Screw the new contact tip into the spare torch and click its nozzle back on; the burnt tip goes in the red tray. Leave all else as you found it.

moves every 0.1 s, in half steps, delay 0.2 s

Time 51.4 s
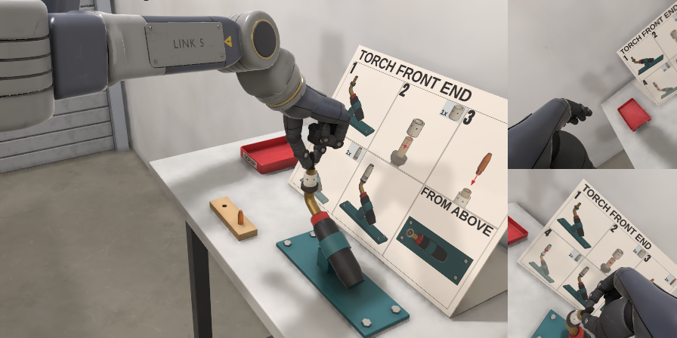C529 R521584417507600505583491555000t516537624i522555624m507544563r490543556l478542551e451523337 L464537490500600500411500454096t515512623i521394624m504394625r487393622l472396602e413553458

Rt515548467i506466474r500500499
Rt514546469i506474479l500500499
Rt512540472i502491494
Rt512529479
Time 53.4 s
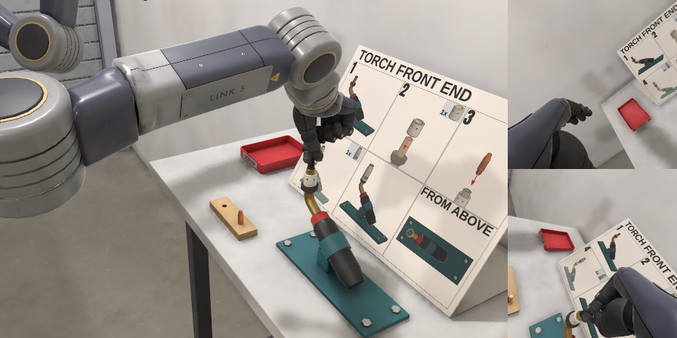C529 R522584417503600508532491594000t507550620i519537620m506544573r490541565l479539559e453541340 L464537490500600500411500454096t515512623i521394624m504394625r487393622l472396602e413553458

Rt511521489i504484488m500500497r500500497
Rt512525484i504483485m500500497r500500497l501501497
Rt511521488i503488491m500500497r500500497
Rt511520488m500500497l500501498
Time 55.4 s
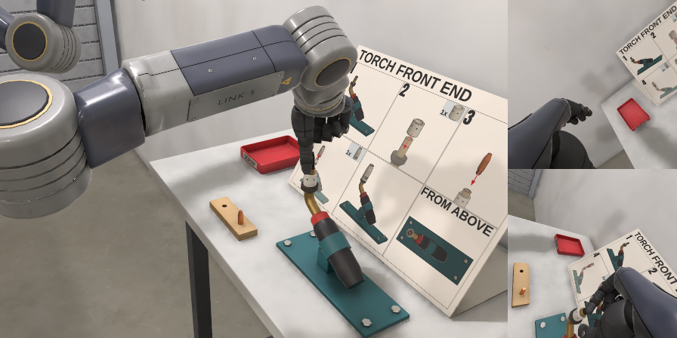C529 R520582415502600509521491597008t514524624i518549620m506544575r490540566l479539560e454542342 L463537490500600501411500454096t515512623i521394624m504394625r487393622l472396602e414553458

Ri491548504
Rt501501500i491548504
hold
hold
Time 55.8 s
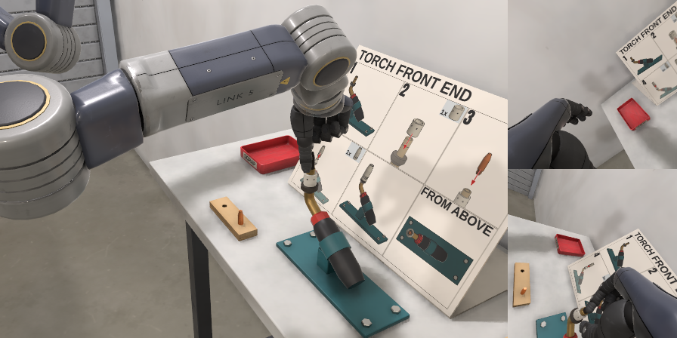C529 R519582415502600509521491597006t515527624i517551621m507544575r490540566l479539560e454542342 L463537489500600501411500454096t515512623i521394624m504394625r487393622l472396602e414553458

R508506516
R506492512i492547503
R508482516
R512472522
R512468528
R506486524i495529499
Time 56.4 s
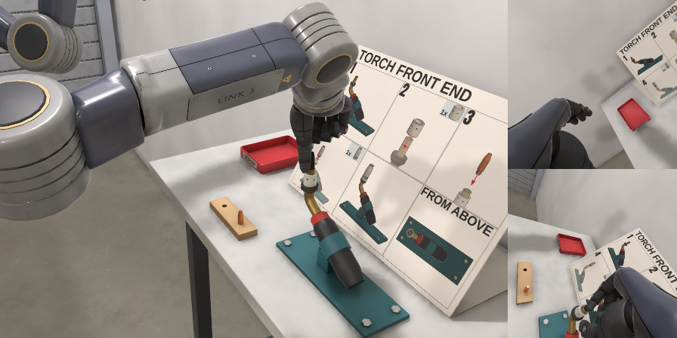C529 R519581414501600507521493598008t515527624i516556623m507544575r490540566l479539560e454542342 L463537490500600501411500454096t515512623i521394624m504394625r487393622l472396602e414553458

R500492508i502482500
Ri504472501
Ri503476500
R496496498i502488499
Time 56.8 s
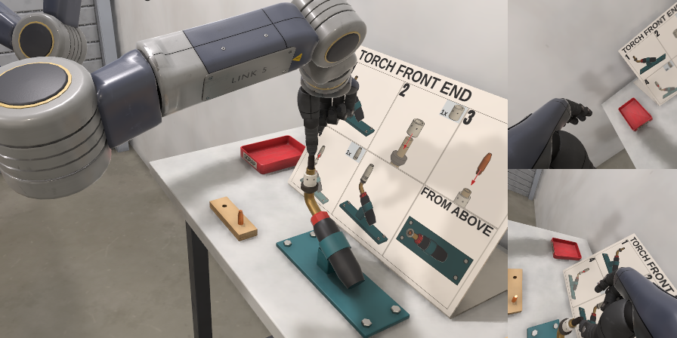C529 R522577419502600508520492598028t515527624i511595625m507544575r490540566l479539560e456540344 L464538492500600500411500454096t515512623i521394624m504394625r487393622l472396602e414553458

R498498504t500501500i501494499m499500500
R498504506t500502500i500495500
R498510502t500499500i500499500
R496516498t500506499i500494499m500500499r500500499l500501499
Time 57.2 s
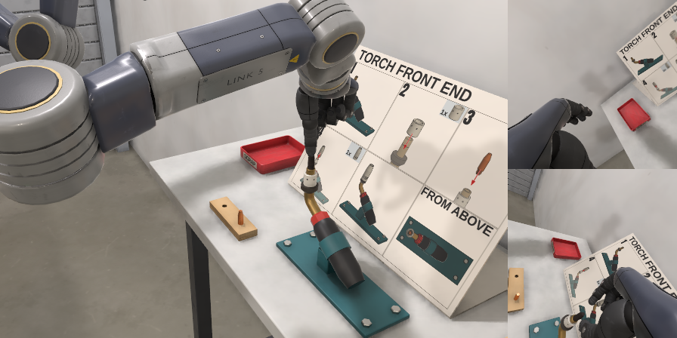C529 R521577417502600509521491597014t515527624i515567625m507544575r490540566l479539560e455540343 L464537490500600501411500454096t515512623i521394624m504394625r487393622l472396602e413553458

R496522496t500502500i500498500r499500500l500501500e498508500
R496524498t501506499i501493499r500500499e500508502
R498524500t501512497i502487496m500500497r500500497l500500498e500512504
R498518502t500499500i500502500m500500501r500500501l500499500e502512506
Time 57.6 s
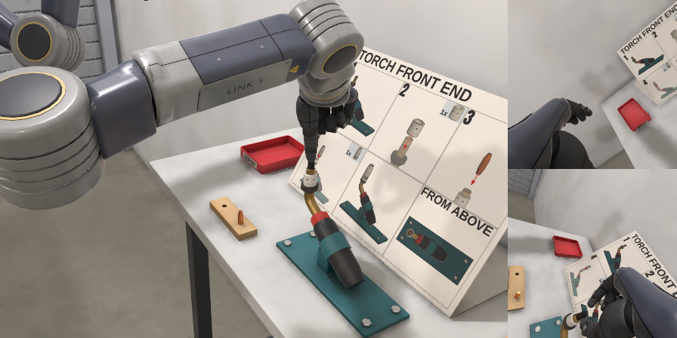C529 R521580417502600509521491597007t515531624i515562625m506544574r490540566l479539559e455541343 L464537490500600500411500454096t515512623i521394624m504394625r487393622l472396602e413553458

R498514502i499505501r500500501e504504506
Rt499493502i499507502m500500502e502502504
Ri499503501
Rt500499501
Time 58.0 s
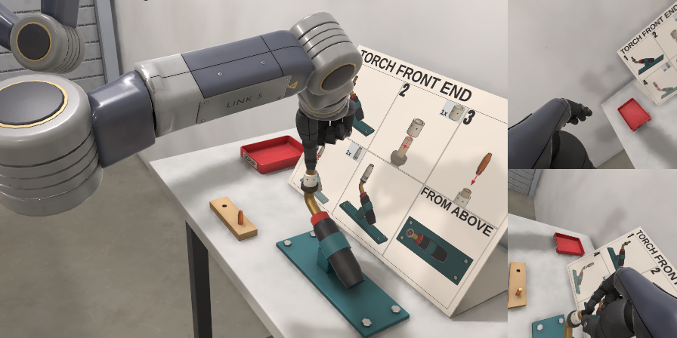C529 R522585417502600509521491597004t515533623i516561625m506544574r490540566l478539559e455543343 L464537491500600500411500454096t515512623i521394624m504394625r487393622l472396602e413553458

Ri500499500
Rt500506500i501494500
R496498502t500507500i501493500
R494498504t500507500i501493500
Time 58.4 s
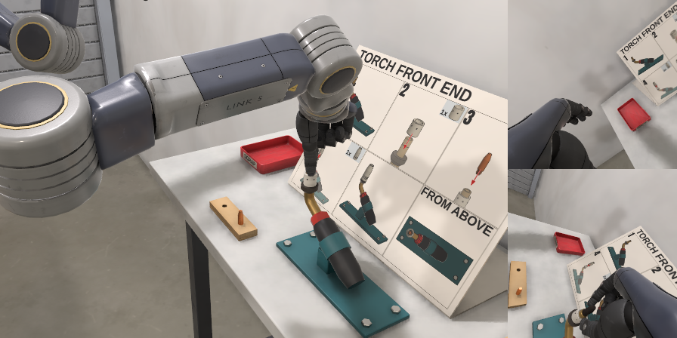C529 R522585417502600509521491597009t515530625i515563626m506544574r490540566l478539559e455543343 L464537490500600500411500454096t515512623i521394624m504394625r487393622l472396602e413553458

Rt500506500i501493500
Rt500502499i500497499
Rt502514495i502485494m500500498r500500499l501501499
Rt504526488i505473486m500500497r500500497l501501498
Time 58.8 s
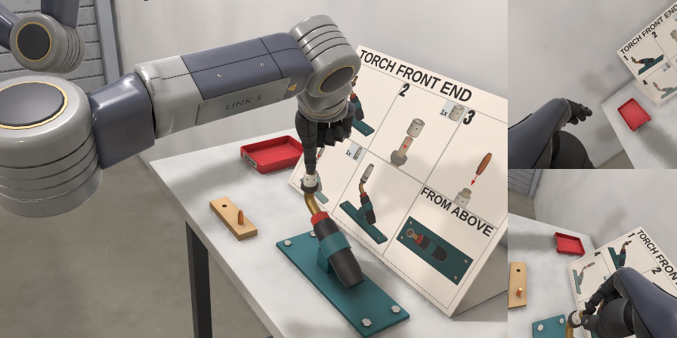C529 R521585418502600509521491597000t514536625i516558627m506544574r490540566l478539559e455543343 L464537490500600500411500454096t515512623i521394624m504394625r487393622l472396602e413553458

Rt505534483i507467480m500500497l501501497
Ri507468481m500500497r500500497
Rt505534484i507467482m500500497r500500497l501500498
Rm500500497r500500497l500500498
Rm500500497r500500497l500500498
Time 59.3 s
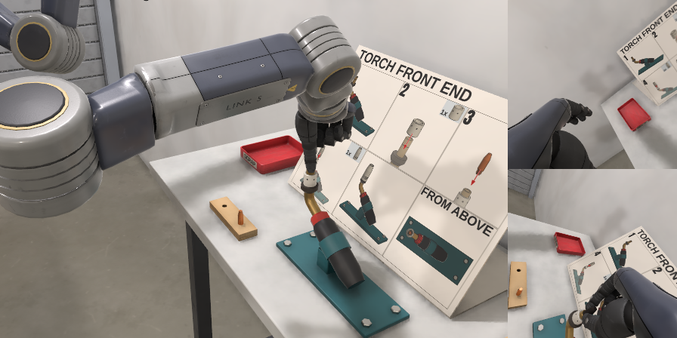C529 R521585418502600509521491597000t514538624i516556626m506544571r490540563l479540557e455543343 L464537490500600500411500454096t515512623i521394624m504394625r487393622l472396602e413553458

hold
R498496502500496500500i507466481m500500497r500501497l500501498
R498496502500480500500
R498496502500464500500
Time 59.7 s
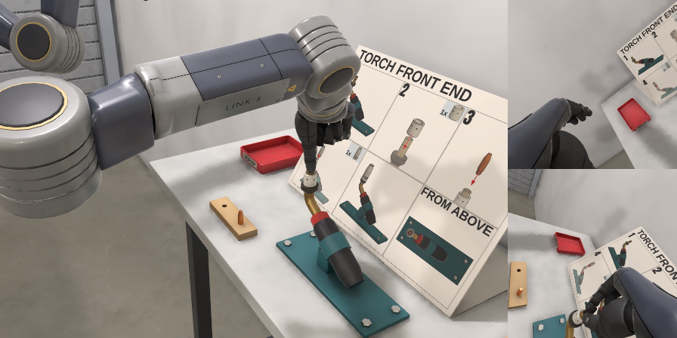C529 R521585417502600509521491597000t514538624i516556626m506544567r490540560l479540554e455543343 L464537490500600500411500454096t515512623i521394624m504394625r487393622l472396602e413553458

R498496502500450500500m500500497r500501498l500501498
R498496502500444500500
R498498502500452500500
R496498502500464500500t501532484m500501499r499501499
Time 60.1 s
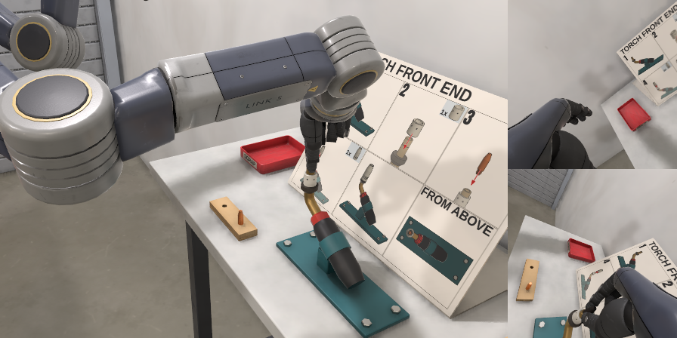C529 R522585417499600509496491600000t517538624i516556626m506544565r490541557l478541552e459543350 L464537490500600500411500454096t515512623i521394624m504394625r487393622l472396602e413553458

R494496502500480500500
hold
hold
R492498500t499532484r500501500
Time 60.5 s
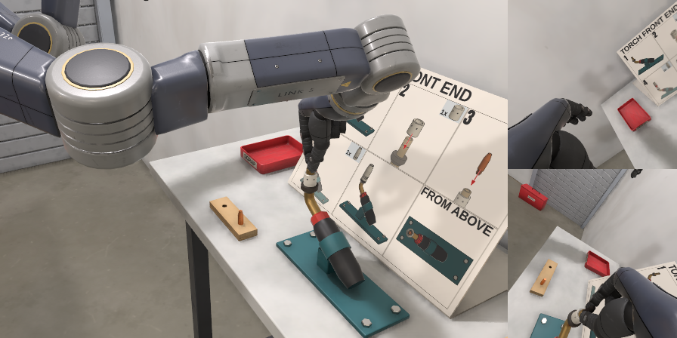C529 R522585418497600509469491595000t519538625i516556626m506545563r490542556l478542551e464541360 L464537490500600500411500454096t515512623i521394624m504394625r487393622l472396602e413553458

R490498498t497525488i506472486
R488498494t497526488i506471486
R488500494t498529486i506468483e498496494
R490500494t500532484i507465480
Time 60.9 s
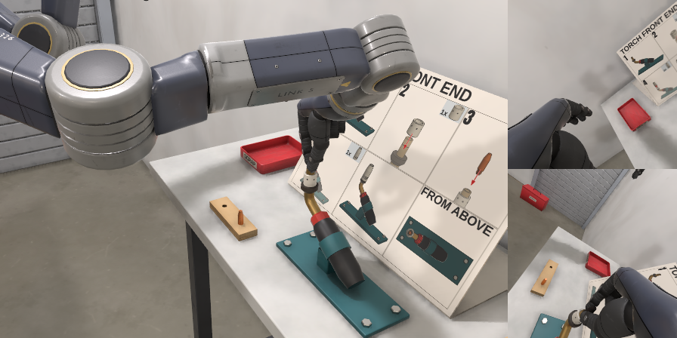C529 R522585418497600509469491595000t519538624i516556626m506545563r490543556l478542551e464541360 L464537490500600500411500454096t515512623i521394624m504394625r487393622l472396602e413553458

Rt502525489i505473486
Rt507524489i503485491
Rt510524488i503487492
R496496510t510524488
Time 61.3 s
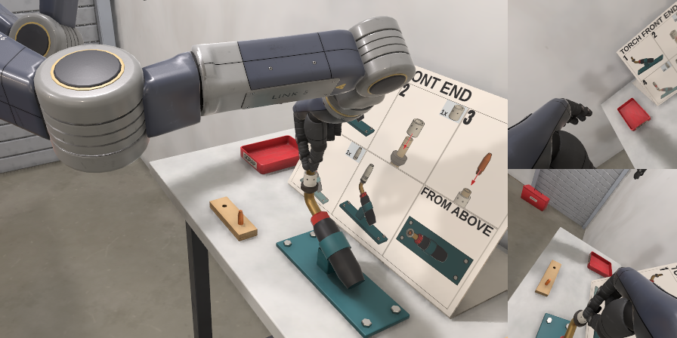C529 R520586415497600508470491595000t508544622i519540620m506545563r490543556l478542551e463541358 L463537490500600501411500454096t515512623i521394624m504394625r487393622l472396602e413553458

R488496506t509515493i501497497m500499502r500499502l500499501
R482496504t507497500i497514504m500498507r500498506l501499503
Rt507484503i496527507m500500508r500498505l501498507
R490496506t507483503i496526506m500499509r500498507l500499505
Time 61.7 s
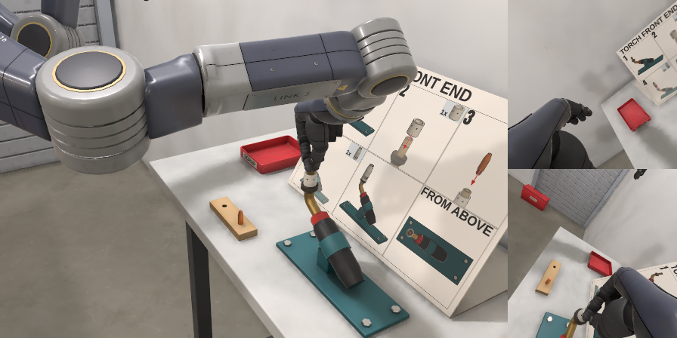C529 R520586415497600508470491595000t508545621i519538619m506545563r490543556l478542551e463541357 L464537490500600500411500454096t515512623i521394624m504394625r487393622l472396602e414553458

Ri497521505r500499505
Rl500500502
Rr500500502
hold
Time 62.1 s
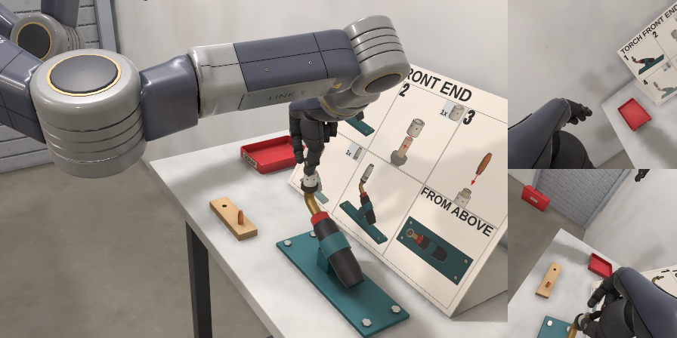C529 R518585416497600509469491595007t514531624i516562625m506544573r490540563l478540557e462541356 L464537491500600500411500454096t515512623i521394624m504394625r487393622l472396602e413553458

Rl501500501
hold
hold
R498498502498508500500t500503500i500498500
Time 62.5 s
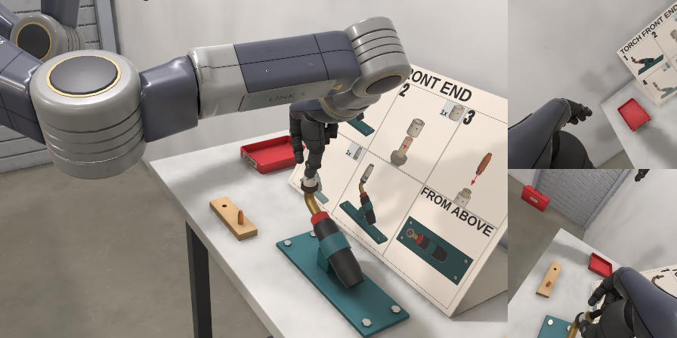C529 R519585416497600509469491595012t515527624i515566625m506543574r490540566l478539559e462541356 L464537490500600500411500454096t515512623i521394624m504394625r487393622l472396602e413553458

R498498502498516500500t501509498i501493498m500500498r500500498l500500499
R496498500500526500500t500504499i500497499m500501500r500500499l500499500
R496496502502534498500t500498501i499502501m500500501r500501500l500500501
R498496502500536498500r500500501l500500501
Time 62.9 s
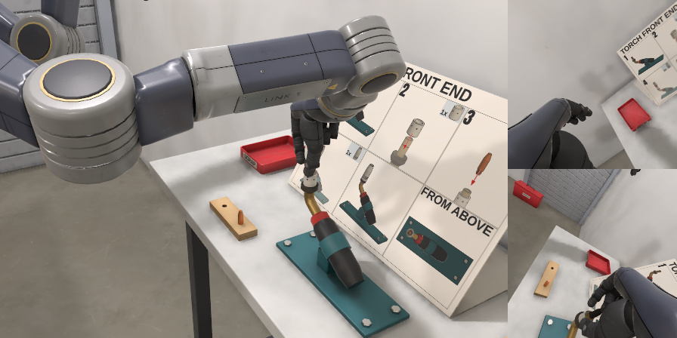C529 R519585416497600508475492596008t515530624i516563625m506543574r490540566l479539559e461542354 L464537490500600500411500454096t515512623i521394624m504394625r487393622l472396602e413553458

R498496502500536500500e478504468
R498498504500536500500t500499500
R498496502500536500500
R500498502500536500500e480498474
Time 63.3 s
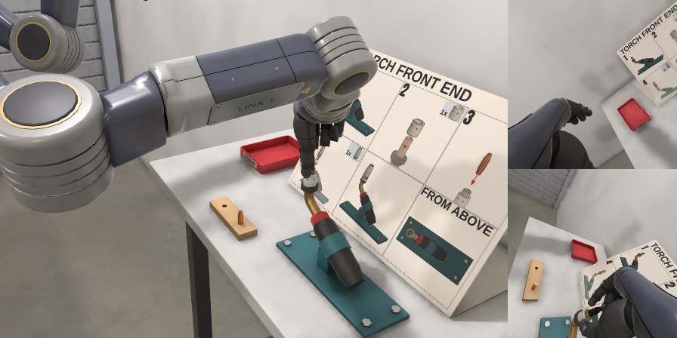C529 R519585416500600508505492600011t515528625i515566626m507543575r490540566l479539559e456544346 L464537490500600500411500454096t515512623i521394624m504394625r487393622l472396602e413553458

R500498502500536498500
R500498502500536498500
R500498502500536500500
R500498502500538500500e490482484
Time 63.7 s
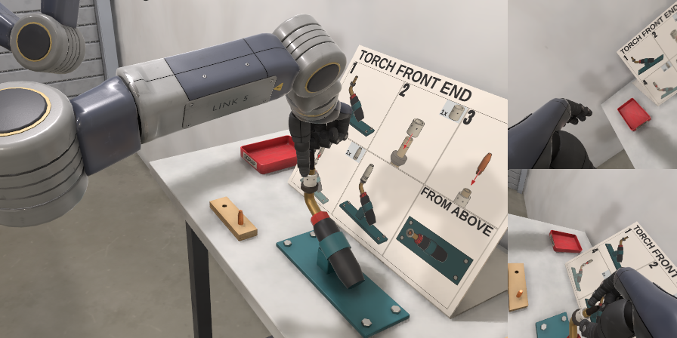C529 R520585416502600508528492595011t515528624i515566626m507543575r490540566l479539559e452543340 L464537490500600500411500454096t515512623i521394624m504394625r487393622l472396602e414553458

R498498502500538500500
R498498502500536500500
R498498504500536500500e500470494
R498498504500536498500
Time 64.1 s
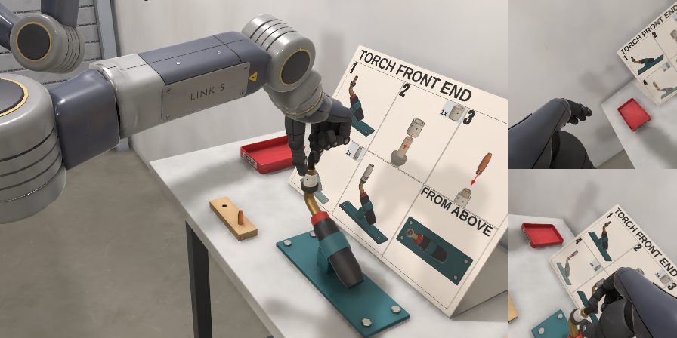C529 R520585417504600507557492582011t515528624i515566626m507543575r490540566l479539559e450540336 L464537490500600500411500454096t515512623i521394624m504394625r487393622l472396602e413553458

R500498504500536498500
R500498504500536500500
R498498504500536500500
R498500502500530500500
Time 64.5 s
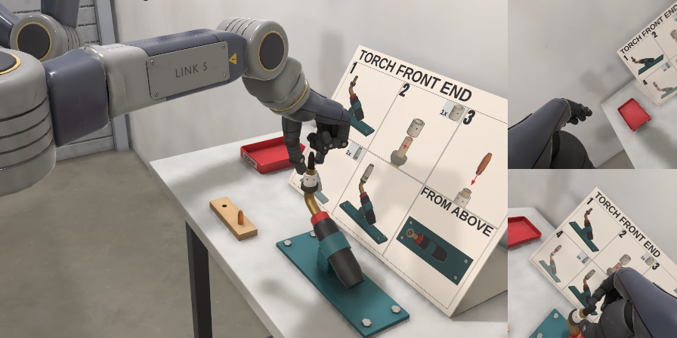C529 R521585417507600506575491566011t515528624i515566626m507543575r490540566l479539559e450534335 L464537490500600500411500454096t515512623i521394624m504394625r487393622l472396602e414553458

R500498500500522500500e508486508
hold
hold
R496498502
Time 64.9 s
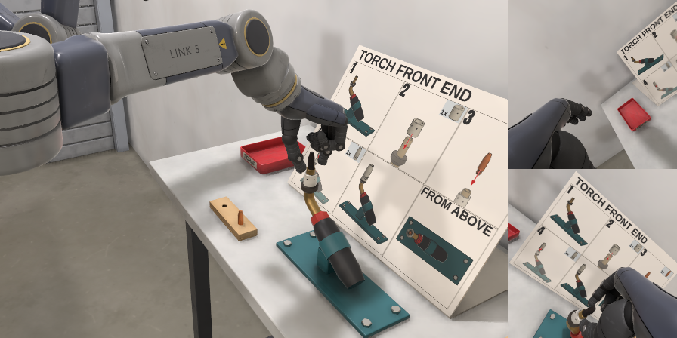C529 R521585417508600504588491547011t515528624i515566626m507543575r490540566l479539559e451530337 L464537490500600500411500454096t515512623i521394624m504394625r487393622l472396602e414553458

hold
R496496502
R498488502
R498476502
R496468500
R494464500502502498500
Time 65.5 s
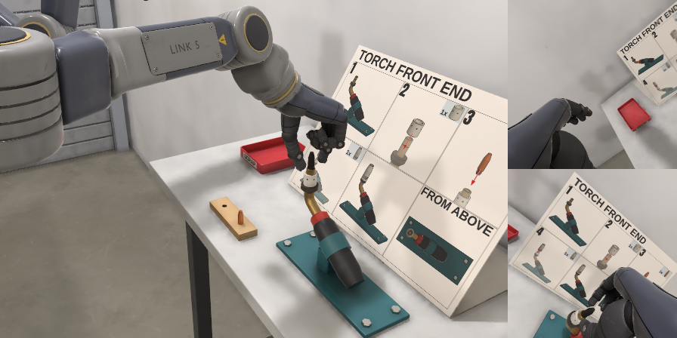C529 R521584417507600504588492547011t515528624i515566626m507543575r490540566l479539559e451530337 L464537490500600500411500454096t515512623i521394624m504394625r487393622l472396602e414553458

R490464496504506492500
R486468492506512486500
R480482484506514484500e478498478
R474496480506514484500
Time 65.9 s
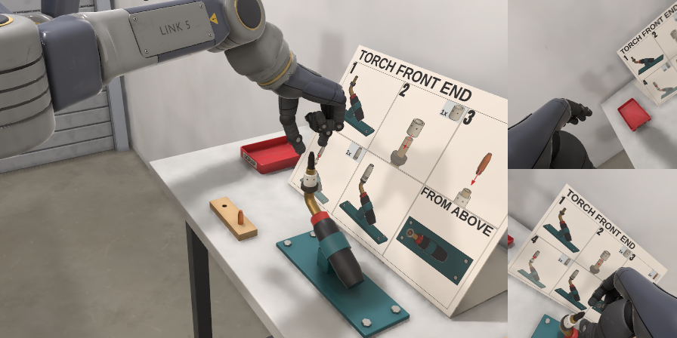C529 R521577417512599506589487544011t515528624i515566626m507543575r490540566l479539559e450527335 L464537490500600500411500454096t515512623i521394624m504394625r487393622l472396602e414553458

R476502480506512488500
R482502484504508490500
R490500492
hold
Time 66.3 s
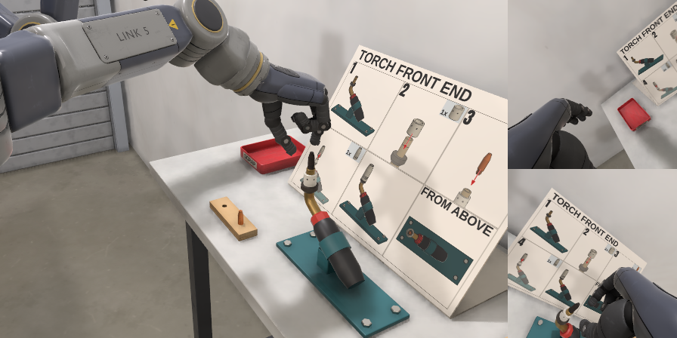C529 R517575413523597509591476534011t515528624i515566626m507543575r490540566l479539559e444529330 L464537490500600500411500454096t515512623i521394624m504394625r487393622l472396602e413553458

hold
hold
Rt515506500i500507501m499500502r500500501
Rt539523492i500538497m498512532r500498514l500499506
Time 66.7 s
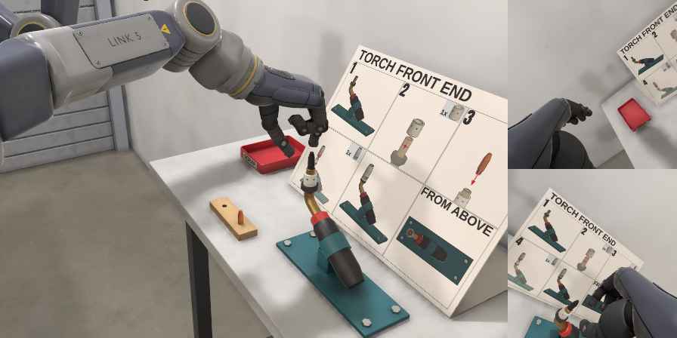C529 R516576412524597509591474533011t515528624i515566626m507543575r490540566l479539559e443530328 L464537490500600500411500454096t515512623i521394624m504394625r487393622l472396602e414553458

Rt549542477i503560486m496556551r497524546l497508530
Rt536555461i509564473m497600529r493575548l487542544
Rt504556456i508537479m499597495r493604514l481574526
Rt489538470i508517486m502558476l482571499
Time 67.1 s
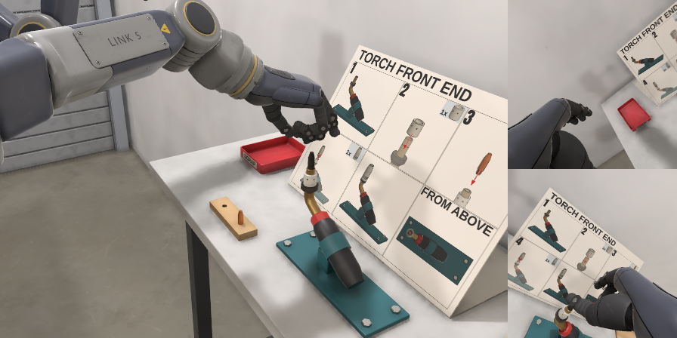C529 R516576412524597509591474533021t561557612i516613620m503572621r489547600l480541579e443530328 L464537490500600500411500454096t515512623i521394624m504394625r487393622l472396602e414553458

Rt489519484i505507493l492543483
Rt493506496i503506494m501505495r500510491l500513490
R496500500500502498500t497501500l501507493
R492506498502502494500
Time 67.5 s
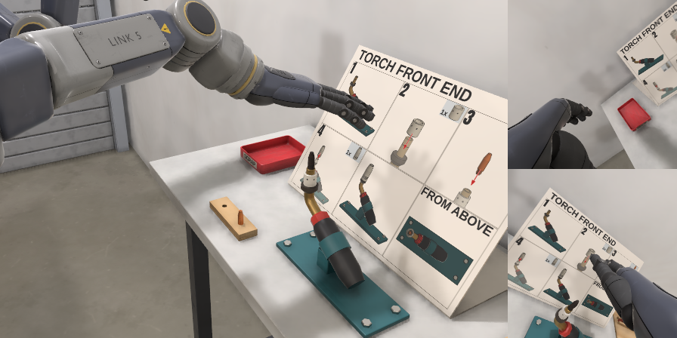C529 R516576412524597509591474533029t558603574i526641600m504652603r483643600l458618591e443530329 L464537490500600500411500454096t515512623i521394624m504394625r487393622l472396602e413553458

R486514496504502490500
R482522494504504484500e478548488
R478530494504506480500e470568488
R476536494506506476500e458590492
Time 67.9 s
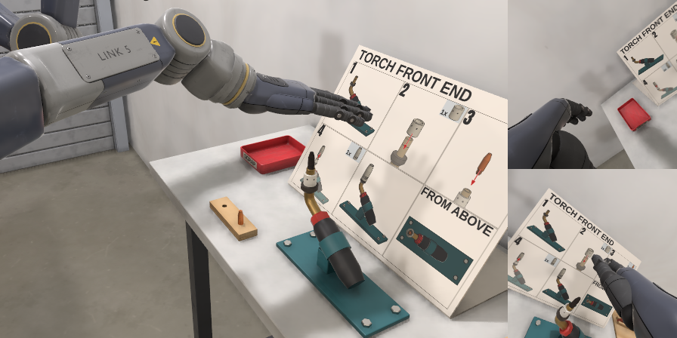C529 R515577411528595510590470532030t556604574i526644597m504653602r483645598l460622586e441534327 L464537490500600500411500454096t515512623i521394624m504394625r487393622l472396602e413553458

R478540492508506474500e444602496
R480544490508508472500e432612506
R484550490508508470500e420618519
R490554496508508470500e410620535
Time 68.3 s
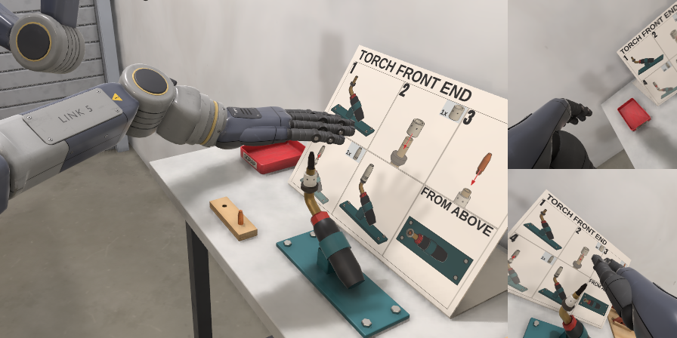C529 R511586409547587513584451525030t556604574i526644597m504653602r483645598l460623585e431552325 L464537490500600500411500454096t515512623i521394624m504394625r487393622l472396602e414553458

R492554500506508472500e410610551
R492546502502504484500e434574544
R494538502500500494500e464538526
R498532498e486514510
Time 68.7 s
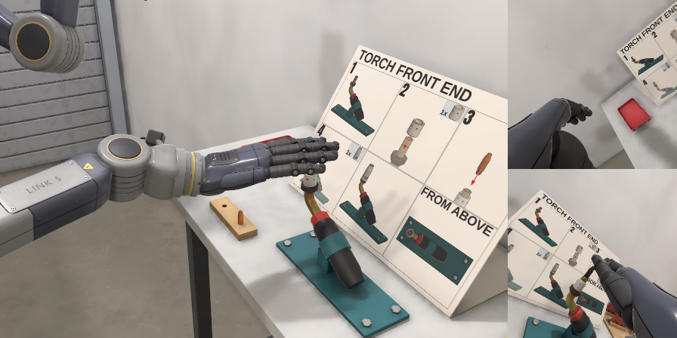C529 R510596408563576515574435517030t556604574i526644597m504653602r483645598l460623585e412578332 L464537490500600500411500454096t515512623i521394624m504394625r487393622l472396602e414553458

R500526496e498504504
R498518498e504498500
R496512500e506496498
R496504502e506496498
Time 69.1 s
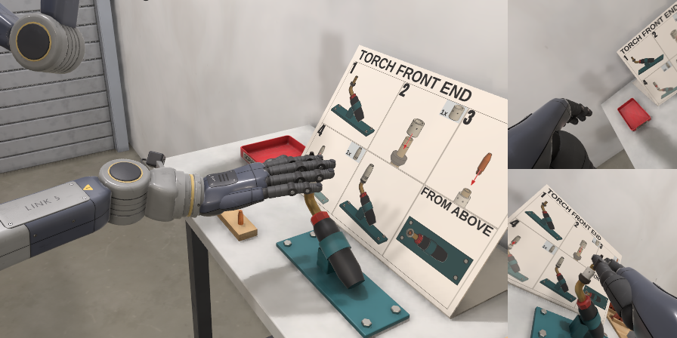C529 R510604408565574515572433517030t556604574i526644597m504653602r483645598l460623585e407583336 L464537490500600500411500454096t515512623i521394624m504394625r487393622l472396602e414553458

hold
hold
hold
R496502504
R494504510
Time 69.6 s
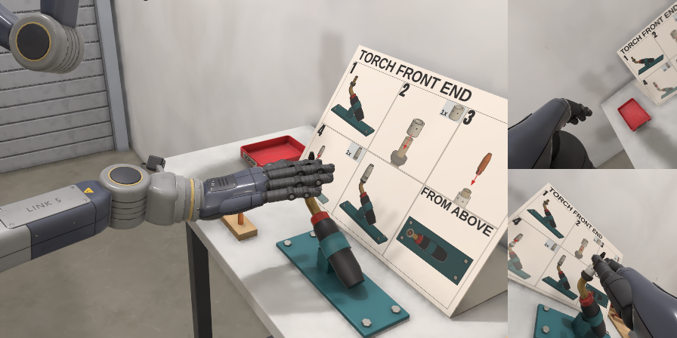C529 R510606408565574515572433517030t556604574i526644597m504653602r483645598l460623585e407582335 L464537490500600500411500454096t515512623i521394624m504394625r487393622l472396602e413553458

R494504514
R494500514
R494498514i502501499
R494498516
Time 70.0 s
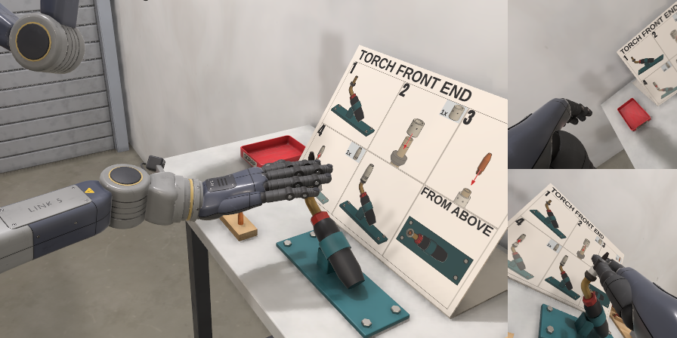C529 R509607410565574515572433516030t556604574i525644597m504653602r483645598l460623585e407584336 L464537490500600500411500454096t515512623i521394624m504394625r487393622l472396602e413553458

R494498518i504501499
R494496518i505499500
Ri507500500
Ri509500500
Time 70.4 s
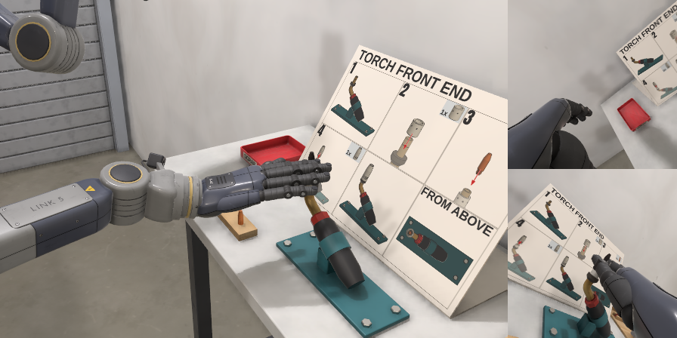C529 R509607412565574515573433515030t556604574i521644596m504653602r483645598l460623585e408585338 L464537490500600500411500454096t515512623i521394624m504394625r487393622l472396602e414553458

Ri510500499
Ri511500499
R494498512i512500499
R494498520i513500499
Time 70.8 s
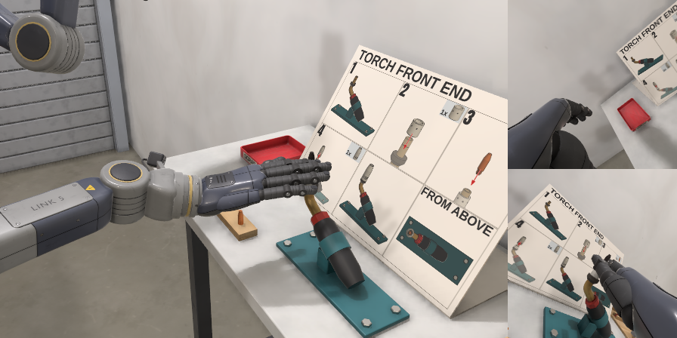C529 R509606412565574515573433514030t556604574i520643597m504653602r483645598l460623585e408585339 L464537490500600500411500454096t515512623i521394624m504394625r487393622l472396602e414553458

R490496526i514500500
R488498532
R488498536i516500499
Ri518499500m500501499
